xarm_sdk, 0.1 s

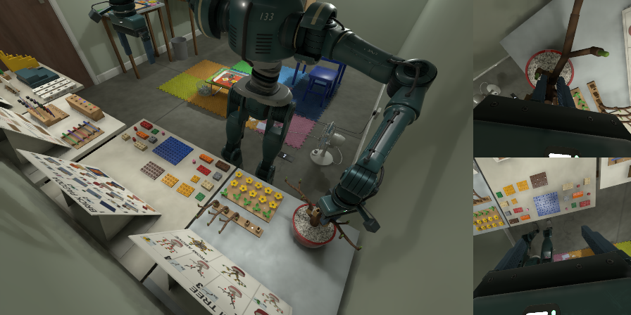R 408 -266 455, 0 0 -100, 0 -100 0, 110. L 450 503 166, 0 0 -100, 73 -68 0, 20. Base. Camera 839 421 779, -54 -36 -76, -56 83 1
right.set_servo_cartesian([407.6, -265.9, 454.7, -180.0, 0.0, 0.0])
right.set_gripper_position(850)
left.set_servo_cartesian([449.9, 502.8, 165.9, -179.8, -0.1, 47.2])
left.set_gripper_position(158)
base.move(0.0, 0.0, 0.0)

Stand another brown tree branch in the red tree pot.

right.set_servo_cartesian([407.6, -266.0, 454.6, -180.0, 0.0, 0.0])
left.set_servo_cartesian([449.9, 502.8, 168.9, -179.9, -0.1, 47.3])
left.set_gripper_position(204)
base.move(-0.3, 0.1, 0.0)
